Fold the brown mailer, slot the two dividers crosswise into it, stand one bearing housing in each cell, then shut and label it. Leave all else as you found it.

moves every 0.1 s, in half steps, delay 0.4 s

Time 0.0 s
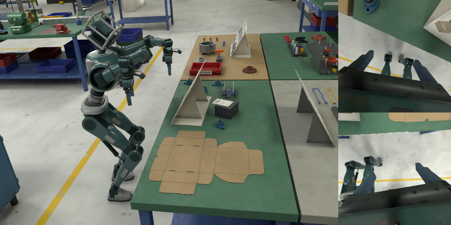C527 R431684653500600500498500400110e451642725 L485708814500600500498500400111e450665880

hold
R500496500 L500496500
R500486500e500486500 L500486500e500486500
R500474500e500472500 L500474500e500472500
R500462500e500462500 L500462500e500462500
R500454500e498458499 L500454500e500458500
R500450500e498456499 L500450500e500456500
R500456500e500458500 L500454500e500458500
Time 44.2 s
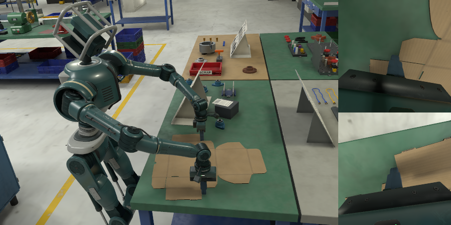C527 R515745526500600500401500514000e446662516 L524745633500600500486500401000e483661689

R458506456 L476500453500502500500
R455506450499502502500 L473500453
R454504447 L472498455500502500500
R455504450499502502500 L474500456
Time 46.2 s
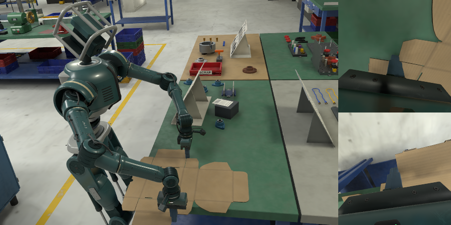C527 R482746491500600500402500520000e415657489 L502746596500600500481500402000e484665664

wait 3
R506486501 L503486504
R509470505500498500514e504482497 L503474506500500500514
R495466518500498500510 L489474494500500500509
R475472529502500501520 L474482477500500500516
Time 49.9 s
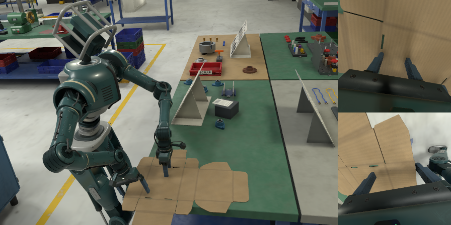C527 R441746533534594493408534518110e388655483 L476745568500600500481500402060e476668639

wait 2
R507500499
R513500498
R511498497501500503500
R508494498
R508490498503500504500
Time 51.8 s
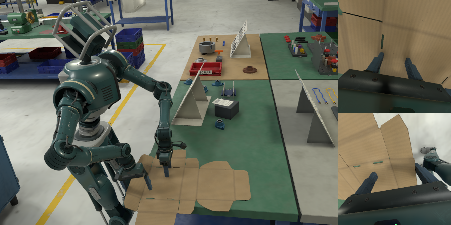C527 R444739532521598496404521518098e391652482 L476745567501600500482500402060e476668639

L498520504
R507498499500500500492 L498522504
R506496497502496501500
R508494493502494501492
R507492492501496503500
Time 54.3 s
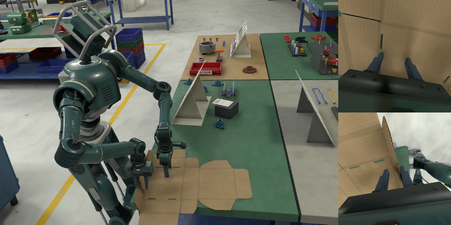C527 R448735531499600500401499514028e398651483 L477745567501600500482500402060e476668639

R504502497500500500495
hold
R505502498500502500497
hold
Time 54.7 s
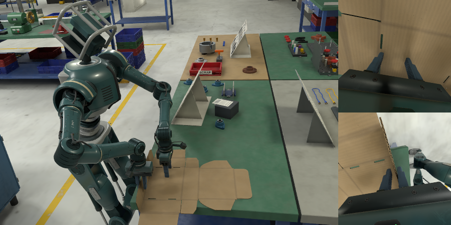C527 R448735531500600500401500514013e398651483 L477745567501600500482500402060e476668639

R499502497499500502497
hold
hold
hold
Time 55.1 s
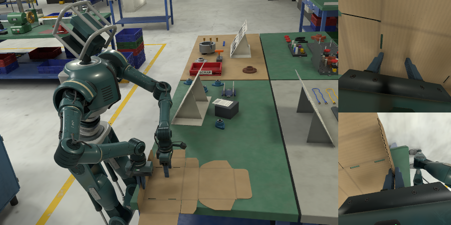C527 R448735531500600500401500514003e398651483 L477745567501600500482500402060e476668639

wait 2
R504502497501500507500 L497520505
R506502497500498512500 L495516504
R509502496502498517500e534496505
R512502495503500524500e543500510
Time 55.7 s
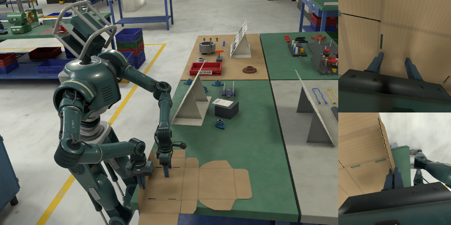C527 R449735531501600500401501513002e398651483 L477745567501600500482500402060e476668639

R512502495503500527500e543506512
R512502495503500527500 L497516505
R512504495502500526500
R512504495502500526500
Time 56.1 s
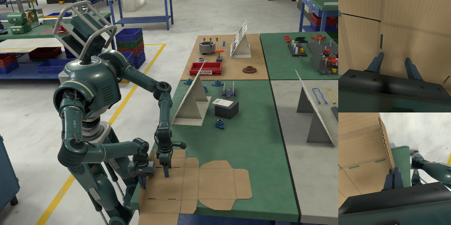C527 R449735531493600501401493512002e402651483 L477745567501600500482500402060e476668639

R511506497502500526500
R511506497503500527500
R511506497502500529500
R511506497502500526500
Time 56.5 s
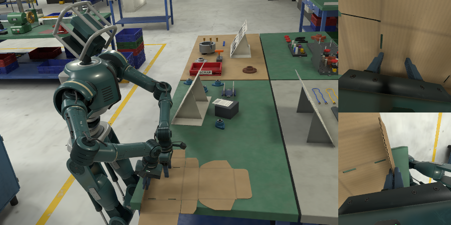C527 R451735530473596504405472512002e412653487 L476745567501600500482500402060e476668639

R508504498
R504502497498500504500
hold
hold
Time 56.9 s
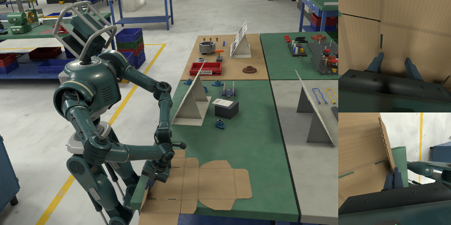C527 R454736530453588507413452511002e421656492 L476745567501600500482500402060e476668639

R504502497498500499540
R504502497498500499540
R503502499498500499540
R503500499500500500540
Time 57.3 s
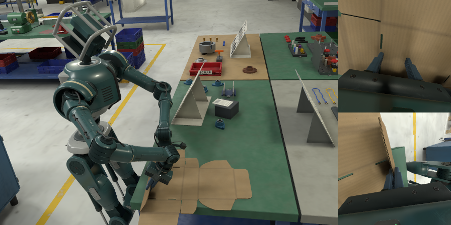C527 R454736530447585507416447510002e424657494 L476745567501600500482500402060e476668639

R503500499500500500540
R503500499500500500539
hold
hold
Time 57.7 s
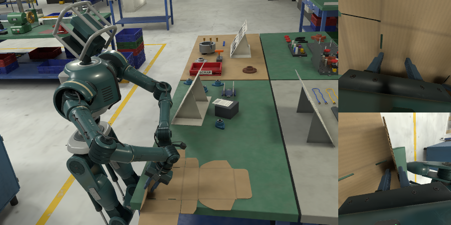C527 R454737530447585507416447511026e424657494 L476745567501600500482500402060e476668639

hold
hold
hold
hold
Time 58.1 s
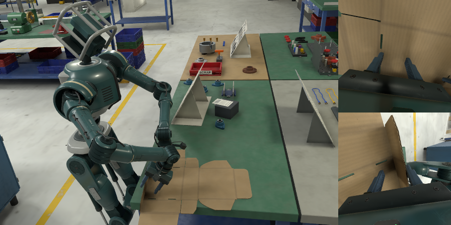C527 R454736530448585507416447511062e424657494 L476745567501600500482500402060e476668639

hold
hold
R502502501
hold
hold
R500502500
hold
R500502500500500500540
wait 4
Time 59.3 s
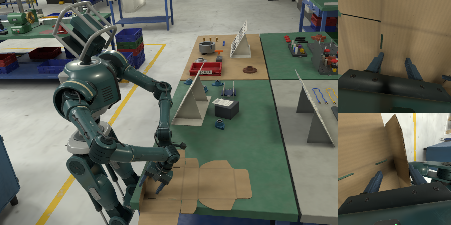C527 R454737530447585507416447510070e424657494 L476745567501600500482500402060e476668639

hold
R505506498
hold
hold
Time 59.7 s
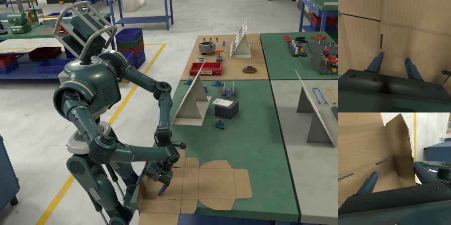C527 R454737530447585507416447510100e424657494 L476745567501600500482500402060e476668639

hold
R503502499498500487500
R503500499496500477500
R501496498497500473500
R501494498497500473500
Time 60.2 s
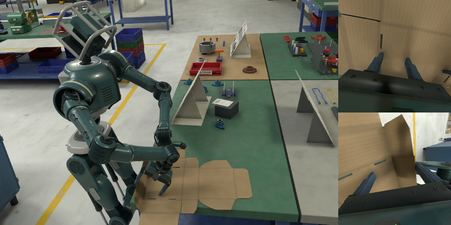C527 R454736530447585507416447510109e424657493 L476745567501600500481500402060e476668639

R501494498497500476500
R501494498497500476500
R496496498497500473500
R491500500496500470500
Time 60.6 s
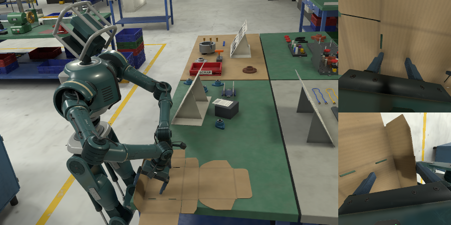C527 R454735530462592505409461511110e419655490 L476745567501600500481500402060e476668639

R486504501496500470500
R485504503498500471500
R486504501498500471500
R488502500496500470500
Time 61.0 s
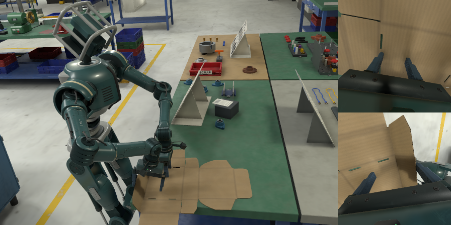C527 R453734530481598502403481512110e410652486 L476745567501600500481500402060e476668639

R488500500497500469500
R488500500498500471500
R493500501498500483500
hold
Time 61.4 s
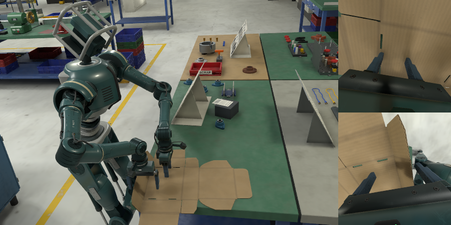C527 R450735530504600499401504512110e399651483 L476745567501600500481500402060e476668639

hold
hold
R519486499
R536474497
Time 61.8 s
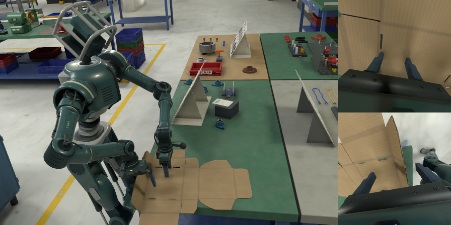C527 R448735530521598497403521512110e390650482 L476745567501600500481500402060e476668639

R541476495
R542484494
R544490495e530496503
R546494491
R542498491
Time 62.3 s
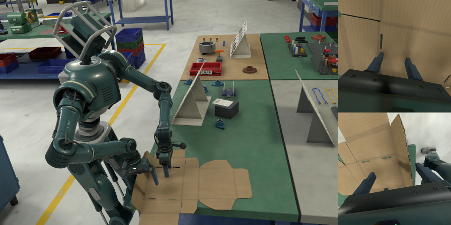C527 R452732530521598497403521512110e392649482 L476745567501600500481500402060e476668639

R535500494
R532502495
R532504495
R530506496
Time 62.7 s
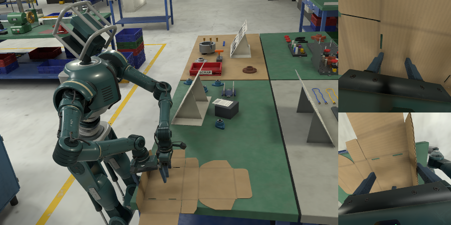C527 R461729529520598497403520512110e398649482 L476745567501600500481500402060e476668639

R527510497
R526514498
R526518498
R526520498
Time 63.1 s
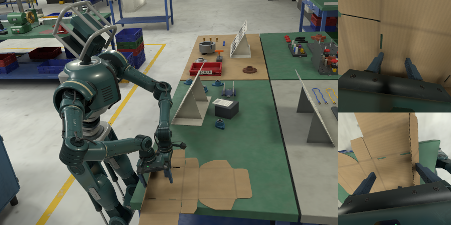C527 R467729528520598497403520512110e403650483 L476745567501600500481500402060e476668639

R526520498
R524526497
R521530495
R516526495
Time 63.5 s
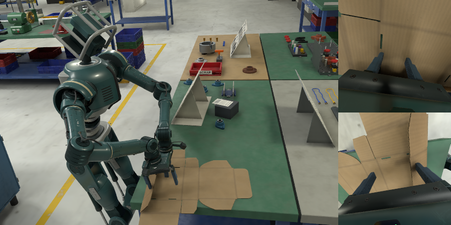C527 R472732527520598497403520512110e407651485 L476745567501600500481500402060e476668639

R514522496 L496516503
hold
hold
R511518497
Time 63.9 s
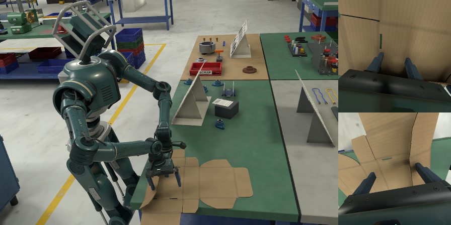C527 R475734527517598498402517511110e411653486 L476745567501600500482500402060e476668639

hold
hold
R498498499
R486482501
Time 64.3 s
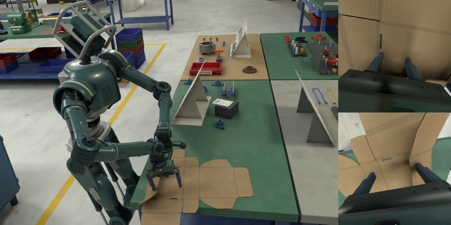C527 R476735527517599498402517511110e411653486 L476745567501600500482500402060e476668639

R473478503
R463480505
R459486505
R454492504
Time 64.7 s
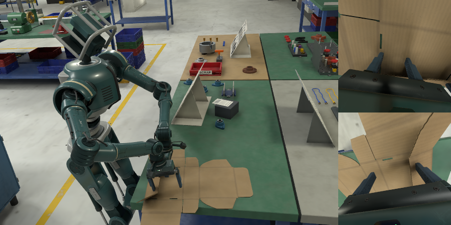C527 R476734527518598498402518512110e410653486 L476745567501600500482500402060e476668639

R438490505
R424488506502500501480
R433482509502500508500
R455480507501500514500
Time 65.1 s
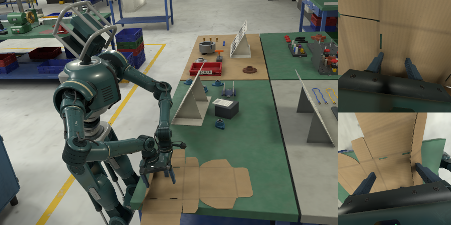C527 R468730528520598497403521512110e403650484 L476745567501600500482500402060e476668639

R479486505500500512500
hold
hold
hold
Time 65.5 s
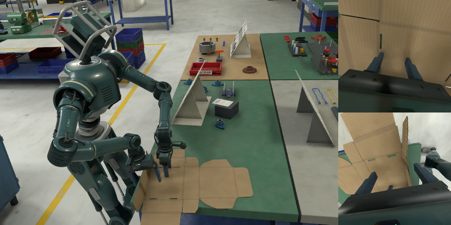C527 R454726530518598498402519512097e393648482 L476745567501600500482500402060e476668639

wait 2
R492500489501498503475
R482498479501498507460
R478496474501498510460
R478496474501496510460
